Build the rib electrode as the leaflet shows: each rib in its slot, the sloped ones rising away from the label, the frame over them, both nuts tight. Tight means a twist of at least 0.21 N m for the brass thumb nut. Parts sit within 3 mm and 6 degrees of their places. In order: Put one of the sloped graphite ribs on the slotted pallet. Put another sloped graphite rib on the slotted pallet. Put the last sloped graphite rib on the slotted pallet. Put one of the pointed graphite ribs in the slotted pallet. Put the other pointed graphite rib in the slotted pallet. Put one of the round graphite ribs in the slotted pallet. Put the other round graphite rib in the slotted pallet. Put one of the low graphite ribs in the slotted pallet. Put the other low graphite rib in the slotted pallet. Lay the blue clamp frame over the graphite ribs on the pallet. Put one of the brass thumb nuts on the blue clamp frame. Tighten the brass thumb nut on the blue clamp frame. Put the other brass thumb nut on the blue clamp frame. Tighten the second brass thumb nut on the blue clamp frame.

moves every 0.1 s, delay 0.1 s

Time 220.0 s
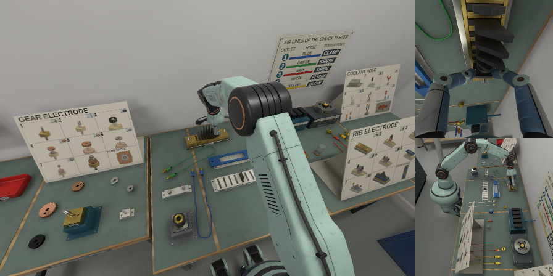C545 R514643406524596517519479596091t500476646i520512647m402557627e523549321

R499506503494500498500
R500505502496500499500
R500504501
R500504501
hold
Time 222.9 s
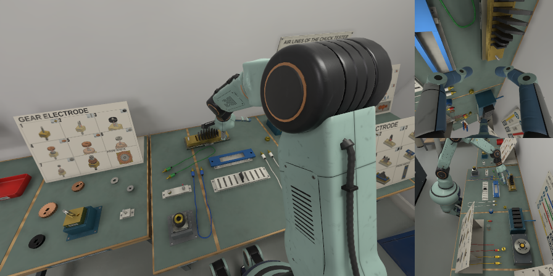C545 R523628383519587545523451584102t500468646i528516647m402557627e533517289

R519502448496501500500
R520501451487502498500
R520501452481502497500
R518503454478501497500
R516508459479501497500
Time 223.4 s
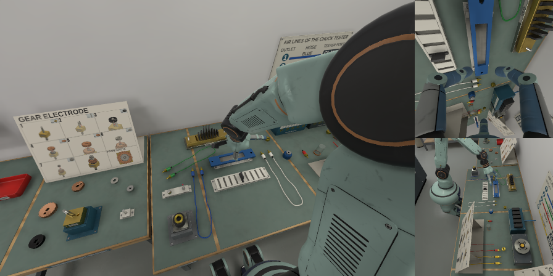C545 R532628358520592534525461589102t500468646i528516647m402557627e538511277

R513519467481501498500
R510530476484501498500
R505538486490501499500
R501538495
R500529499
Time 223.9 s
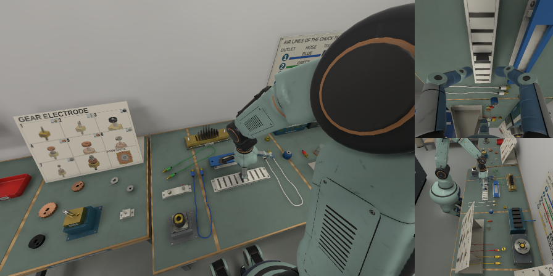C546 R539642341523597506525488596102t500468646i528516647m402557627e537515286

R500520499
R500510499
R500503500
hold
hold
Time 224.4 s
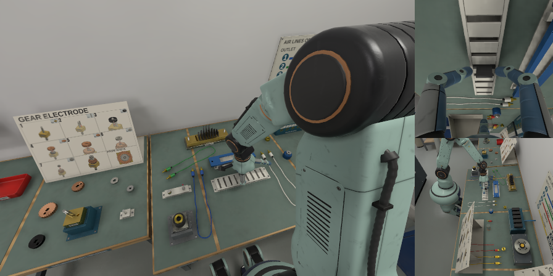C545 R539650341523597506525488596102t500468646i528516647m402557627e535517290

hold
Rt500506500i496497500
hold
Rt500506500
Rt500504500i496497500
Rt500502500i496498500
hold
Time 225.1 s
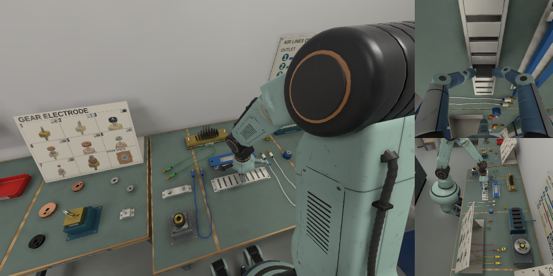C545 R539650341523597506525488596094t500475646i523513647m402557627e536517290

Ri496498499
Rt500502500i495497498
Ri494496498
Rt500503499i494496497
Ri494495498
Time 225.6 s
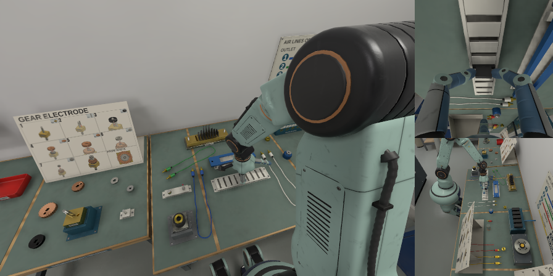C545 R539650341523597506525488596092t500475647i520512647m402557627e536517290

Rt500504498i495495498
R500499500
R500494500
R500486500
R500476500
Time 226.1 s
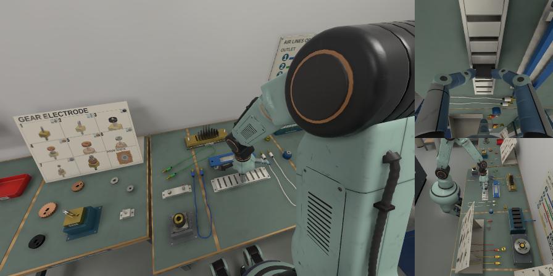C546 R539649340523597506525488596091t500476646i519512647m402557627e536517289

R500468500
R499461501501500500500
R496458504504500500500
R488467509511500502500
R481477515518499503500
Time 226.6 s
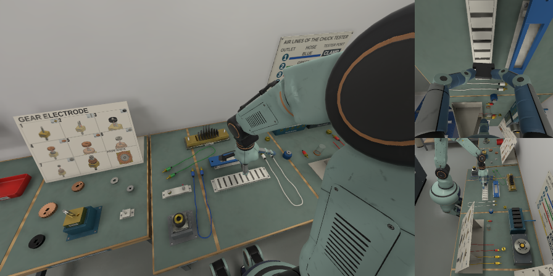C545 R538631341523597509525485596091t500475646i519512647m402557627e539510275

R474489521522499504500
R467497527523499506500
R462500530519498506500
R460501532512498505500
R459501535505498503500
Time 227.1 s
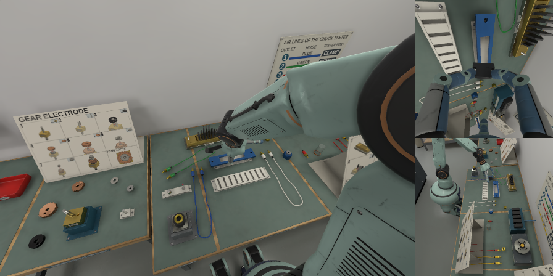C545 R520624357514588546526452584091t500475646i519512647m402557627e537510273

R460500536498499501500
R462500535493499498500
R464500532490498496500
R472501524491499497500
R482501515495499498500
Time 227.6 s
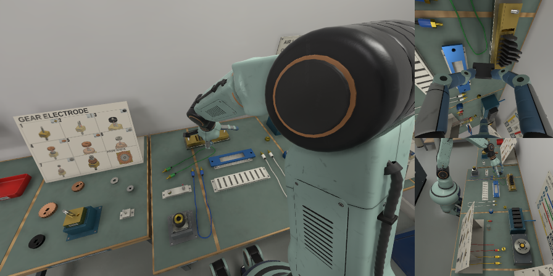C545 R501624373515591539523458588091t500475646i519512647m402557627e528517288

R492500507498499499500
R498499502
hold
hold
R496501508498500499500
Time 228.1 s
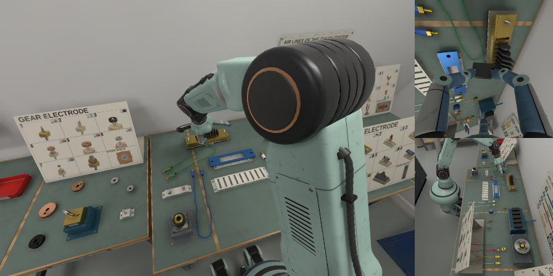C545 R496624377517592535522462590091t500475646i519512647m402557627e524521292

R491500517496499498500
R485500527494499497500
R481501533493498497500
R481503534493498497500
R484505529494498497500
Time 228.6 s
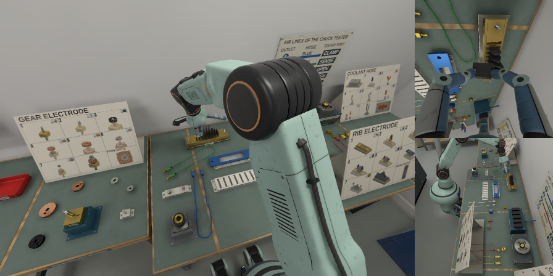C545 R490625388520594527519470593091t500475646i519512647m402557627e518531303

R488513521496499498500
R493522513498499499500
R497528506
R499529502
R500523500
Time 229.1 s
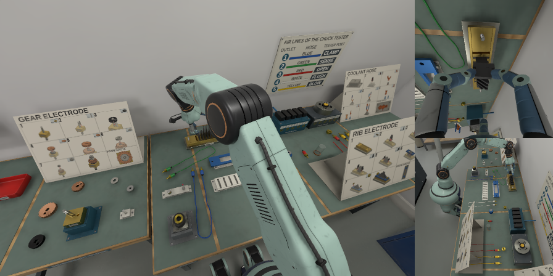C546 R485634398522595520516476596091t500475646i519512647m402557627e512546314

R500516499
R500507500
hold
R500500500
hold
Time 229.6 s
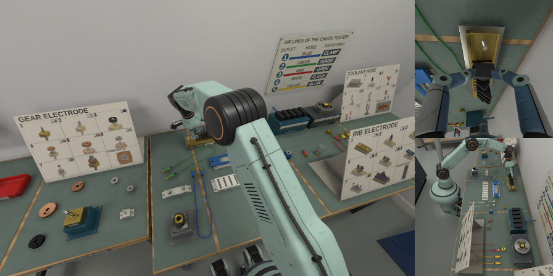C545 R485641398522595521516476596091t500475646i519512647m402557627e511548315

hold
R500501500
R500502500500500499500
R500504500
R500504500
R500504499499501500500
R500503499498501500500
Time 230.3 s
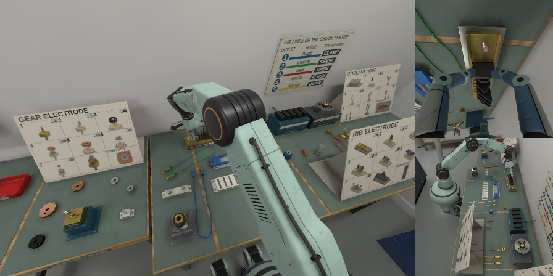C545 R485643397523595520516476596091t500475646i519512647m402557627e510550316

R500501500498500499500
R500501500497500499500
R500502500496500499500
R500503502494500498500
R500504503493500498500
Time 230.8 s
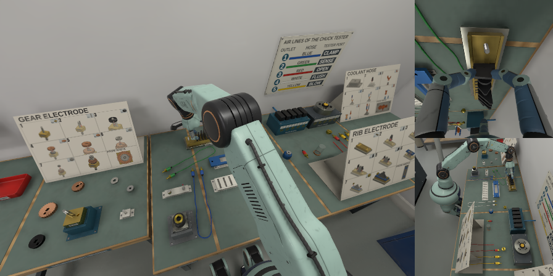C545 R485644398525596513516483597091t500476646i518513647m402557627e509554318

R499506503494500498500
R499506502
R500505501499500499500
R501503500
R500502500
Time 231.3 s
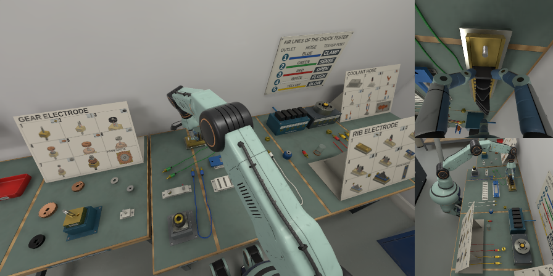C545 R485646398527596508515488598091t500476646i519512647m402557627e508561321

hold
hold
Rt500494500i504502500
Ri503502499
Rt500495499
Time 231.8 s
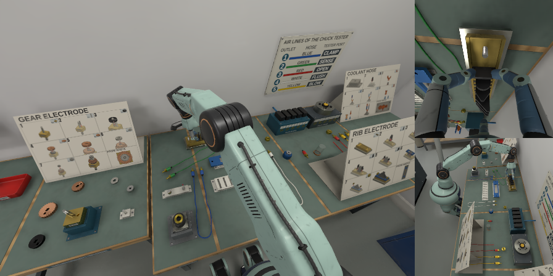C545 R485646398527596508515488598093t500473646i520513647m402557627e508561321

Rt500496500i503502499
Rt500498500i505502500
Rt500499501i506502501
hold
hold
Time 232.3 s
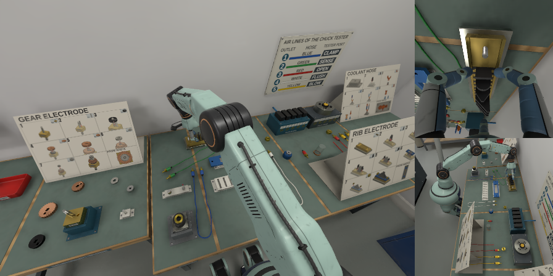C545 R485646398527596508515488598101t500468646i526516646m402557627e508561321

hold
R500494500
R500488500
R500486500
R500486500
R500486500
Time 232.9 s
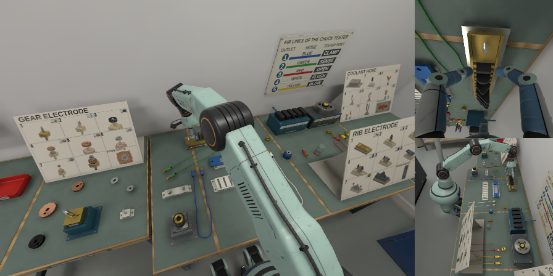C545 R485642398527596508515488598102t500468647i527516647m402557627e508559321

R500488500
R500492500
hold
hold
hold
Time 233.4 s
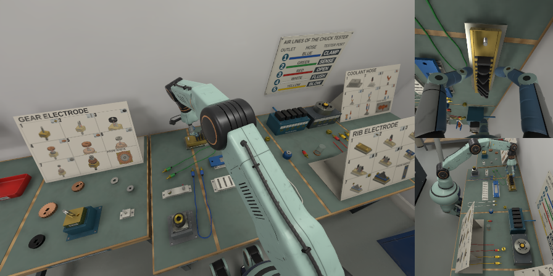C545 R485637398527596508515488598102t500468647i527516647m402557627e509557320

R500490500
R500479500
R500474500
R500476500
R500485500
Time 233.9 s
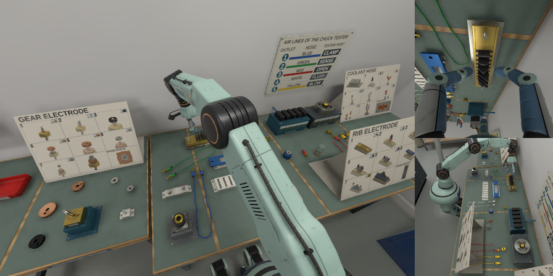C545 R485628399527596508515488598102t500468647i527516647m402557627e509555319

hold
hold
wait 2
Rt500482500i516509500m524486516
Rt500470500i525514500m542476520
Rt500463500i532518500m526485516
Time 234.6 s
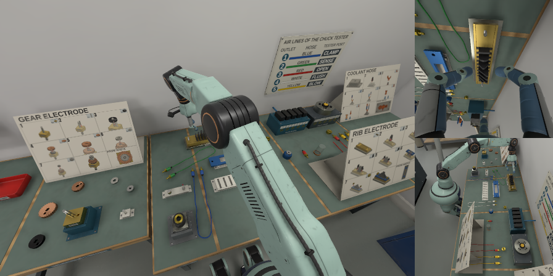C545 R485626398527596508515488598103t500465647i530518647m406554631e509555319

Rt500466500i529516500m507496506
Rt500481500i519511500m497502502
Rt500489499m497502500
Rt500499500i505503499
Rt500498499
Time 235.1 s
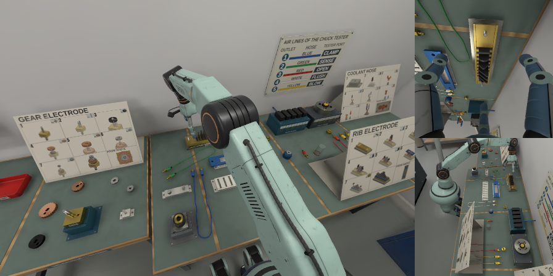C545 R485626398527596508515488598142t500420647i568539647m430541647e509555319

Rt500498499
R501500499t500504500i496497500m506497501
R508500496502498503500t500513500i490494500m511493500
R516499491506496505500m510494500
R526498483511493508500t500509499i491495499m509495499
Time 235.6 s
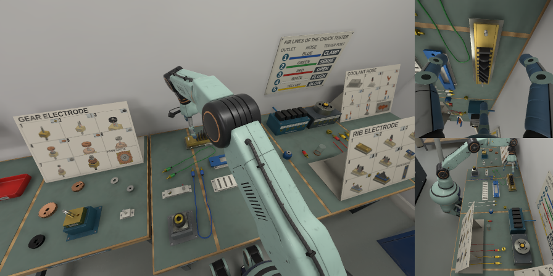C546 R486626398526596509514487598135t500425647i565537647m435538647e511551317

R534499477514491509500t500505500i491495500m510494500
R539499473516490509500t500504500i490495500m510494500
R542500471516489508500t500505500i491495500m504497500
R542500470509488505500t500507500i496498500m504498500
R541501471499488501500t500508500i497498500
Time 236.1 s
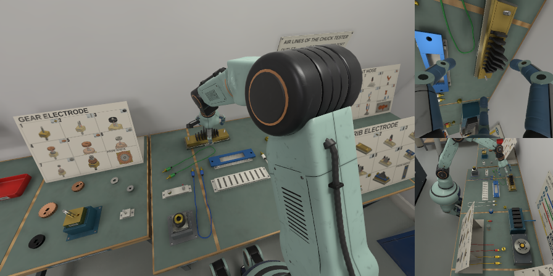C545 R506626385506592539500461592103t500437647i550529647m449529647e531519292

R541504475489489498500t500499500i497498500m505497500
R538507479482490497500t500502501i490494500m510494500
R531516482479491498500t500501500i500500499m501500500
R523525486479492499500t500506500i496498500m504498500
R513531493482493500500t500502499i505503500m496503500
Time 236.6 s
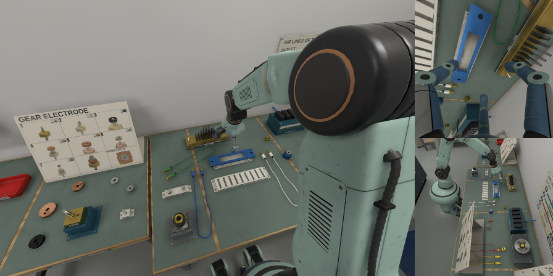C545 R526631372501599516481484597091t500443647i545526647m455526647e537519294

R506533498487494500500i503502500m497502500
R502528500493497500500
R500520500
R500510499
R500503499500500500500
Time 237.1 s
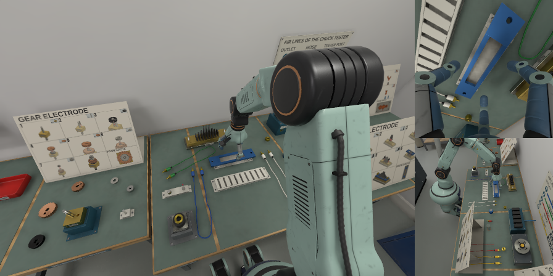C546 R528644370500600500475500597095t500444646i548528647m453528647e537526304

hold
hold
hold
R498506501
R497512501
R497517501
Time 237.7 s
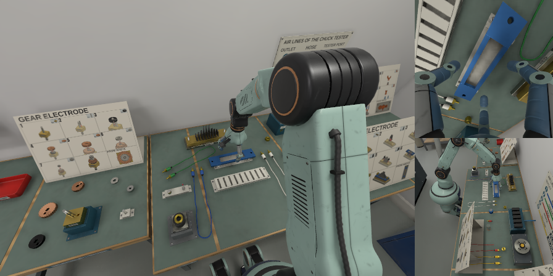C545 R528647370500600500475500597095t500444646i548528647m452528647e536528306

R499518500
R500515500
R500511500
R500506500
hold
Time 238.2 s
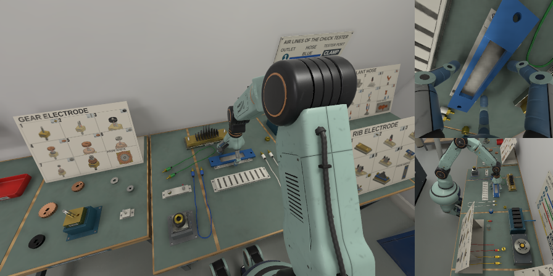C545 R527654370500600500475500597095t500444646i548528647m452528647e536531309

R500500500
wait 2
Rt500513500i490494500m510494500
hold
Rt500512500i490494500m510494500
Rt500511500i490494500m510494500
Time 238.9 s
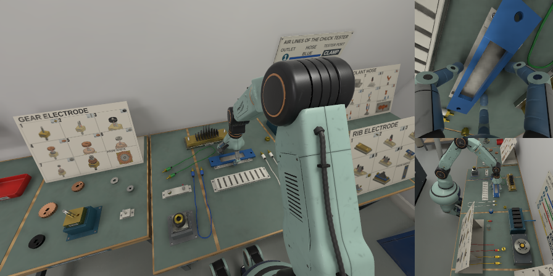C545 R527655370500600500475500597075t500455646i540523647m460523647e536531309

Rt500499500i490494500m510494500
Rt500504499i495497499m505496499
Rt500510497i492493497m508493497
Rt500517496i490492496m510491496
Ri491491497
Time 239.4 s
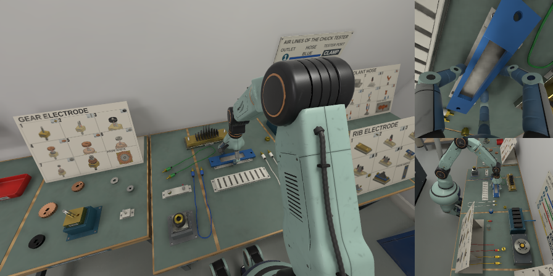C545 R528655370500600500475500597062t500457646i531520646m469520646e536531309

Rt500519496i490489496m511489496
Rt500518497i491488497m509488497
Rt500517497i492488497
hold
R500496500i493487497m507487497
R500490500
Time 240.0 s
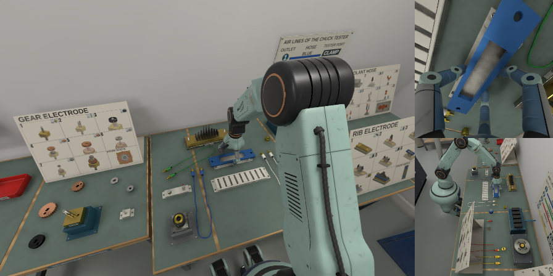C546 R527654370500600500475500597060t500457647i530519646m471520646e536531309

R500481500i494487497m506487497
R500472500
R500464500i495487497m505487497
R499460501
R494462506
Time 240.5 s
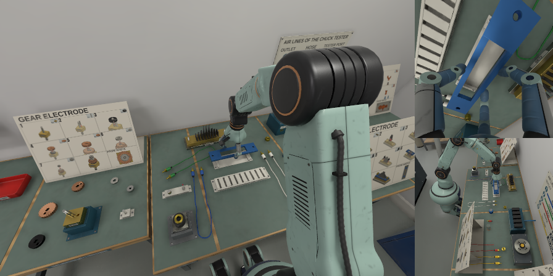C545 R527638371500600500475500597060t500456647i530518646m471518646e537524301

R487468514i496488497m504487497
R479479523
R474491530499499500500
R471498534500498500500
R468500536
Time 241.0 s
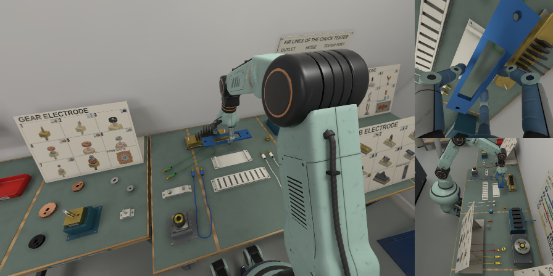C545 R517629382500600499473501596060t500456647i530518646m470518646e534527304

R467500535500498500500
R468500535i488492496m512492496
R472501532
R476502527
R482504519i492491497m509489496
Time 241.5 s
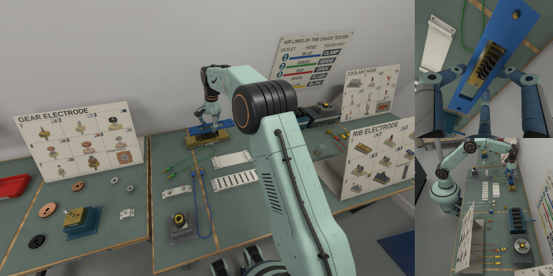C546 R501629400501600499471501596056t500457647i526519645m474520645e526545319

R488507513
R493507508i494489497m506488496
hold
R500500501
Ri495489497m505488497
